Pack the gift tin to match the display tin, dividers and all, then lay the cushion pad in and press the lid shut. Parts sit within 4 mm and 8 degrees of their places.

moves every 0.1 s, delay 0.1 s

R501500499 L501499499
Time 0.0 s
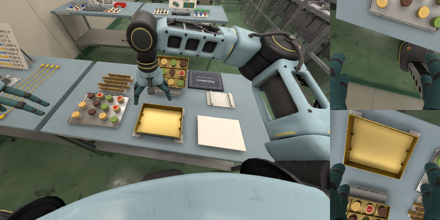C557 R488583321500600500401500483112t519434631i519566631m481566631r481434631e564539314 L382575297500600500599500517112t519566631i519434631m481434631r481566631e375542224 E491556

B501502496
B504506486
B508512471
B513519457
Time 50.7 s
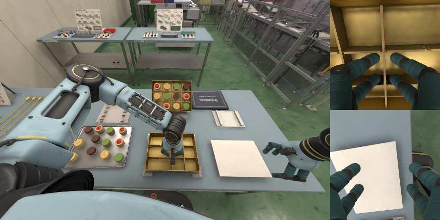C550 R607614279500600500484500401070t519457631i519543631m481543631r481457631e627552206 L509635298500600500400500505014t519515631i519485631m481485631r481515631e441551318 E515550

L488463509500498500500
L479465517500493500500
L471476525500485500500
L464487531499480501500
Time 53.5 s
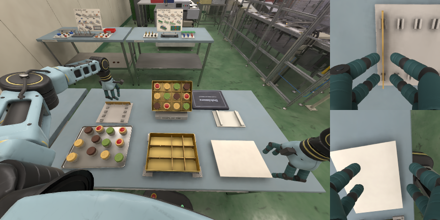C550 R607614279500600500484500401070t519457631i519543631m481543631r481457631e627552205 L418624381501600499499499400014t519515631i519485631m481485631r481515631e408551306 E515550

hold
hold
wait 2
L501500499
hold
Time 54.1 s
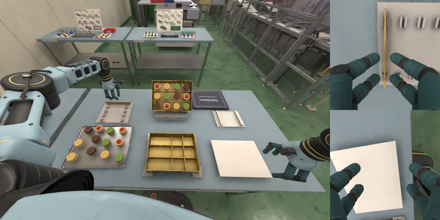C550 R607614279500600500484500401070t519457631i519543631m481543631r481457631e627552205 L418624381500600500499500400014t519515631i519485631m481485631r481515631e409552307 E515550

hold
hold
L500507499
L500516499
L500523499e507509503
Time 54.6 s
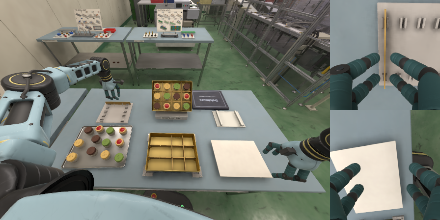C550 R607614279500600500484500401070t519457631i519543631m481543631r481457631e627552205 L418624381500600500499500400014t519515631i519485631m481485631r481515631e409552307 E515550

L500525499e509509505
L500523499
L499520498
L499513498
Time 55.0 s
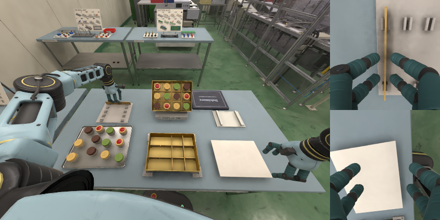C550 R607614279500600500484500401070t519457631i519543631m481543631r481457631e627552205 L418633381500600499499499400014t519515631i519485631m481485631r481515631e412555308 E515550

hold
hold
hold
Lt500494500i500505500m500506500r500495500
hold
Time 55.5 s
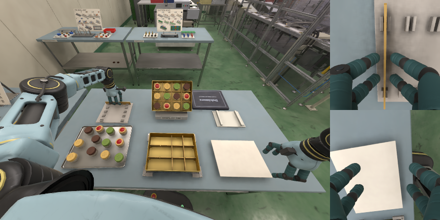C550 R607614279500600500484500401070t519457631i519543631m481543631r481457631e627552205 L418636381500600500499500400014t519515631i519485631m481485631r481515631e412557309 E515550

Lt500494500i500505500m500506500r500495500
Lt500494500i500505500m500506500r500495500
L500497499t500495500i500505500m500506500r500495500
L500488499t500499500i500505500m500501500r500495500
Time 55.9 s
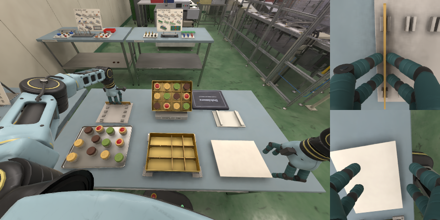C550 R607614279500600500484500401070t519457631i519543631m481543631r481457631e627552205 L418636381500600500499500400002t519508632i519490631m481491632r481510631e412557309 E515550

L501476498t500495498i500504498m500506497r500496498
L505463493t500490495i500511494m500513493r500489494
L511457486500502500500t500486493i500518490m500520489r500483490
L518464478500509500500t500487493i500519489m500520489r500482490
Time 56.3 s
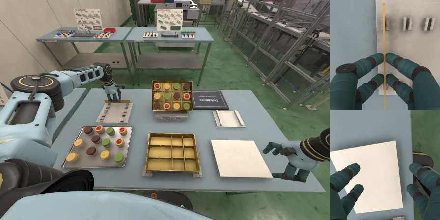C550 R607614279500600500484500401070t519457631i519543631m481543631r481457631e627552205 L419630381500600500499500400000t519506632i519492631m481493631r481508631e410553307 E515550

L524477472500516500500
L530489466499521499500i500519490e482489485
L534496461499523499500
L537499457499524499500
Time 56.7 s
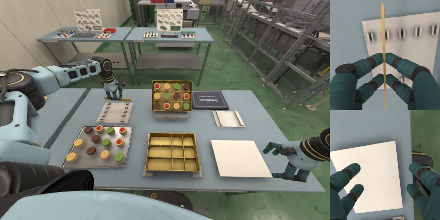C550 R607614279500600500484500401070t519457631i519543631m481543631r481457631e627552206 L426620373499600501484501401000t519506631i519492631m481493631r481507631e402548302 E515550

L538500455499524500500
L539499455499524500500
L539499455499523500500
L540500455499523499500
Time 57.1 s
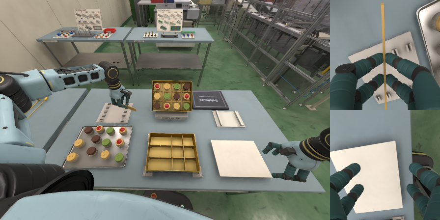C550 R607614279500600500484500401070t519457631i519543631m481543631r481457631e627552206 L439620358499600501457500410000t519506631i519492631m481493631r481507631e397547297 E515550

L540500455499523499500e501496500
L539500455499524499500
L539500455499524500500
L539500455499524500500
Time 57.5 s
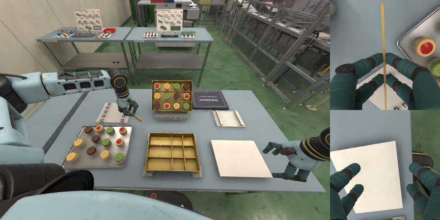C550 R607613279500600500484500401070t519457631i519543631m481543631r481457631e627552206 L453619344500600501434501425000t519506631i519492631m481493631r481507631e396545296 E515550

L539500455499524500500
L539500455498524499500
L539500455498524499500
L539500455499524499500e523494518
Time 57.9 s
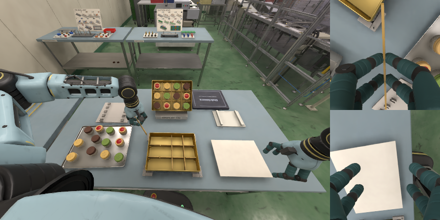C550 R607613279500600500484500401070t519457631i519543631m481543631r481457631e627552206 L467619329499600501415500447000t519506631i519492631m481493631r481507631e399544299 E515550

L539500455499524499500e529493520
L539500454499524500500
L538501455499523500500
L536501458499523499500
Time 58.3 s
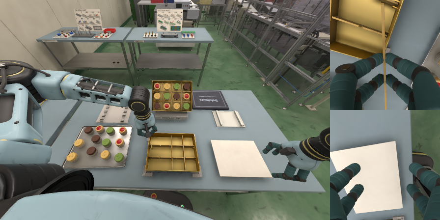C550 R607614279500600500484500401070t519457631i519543631m481543631r481457631e627552206 L481620314499600500404499473000t519506631i519492631m481493631r481507631e408543306 E515550

L531504463499522499500
L524509472499516499500
L516514480499509499500
L508512489
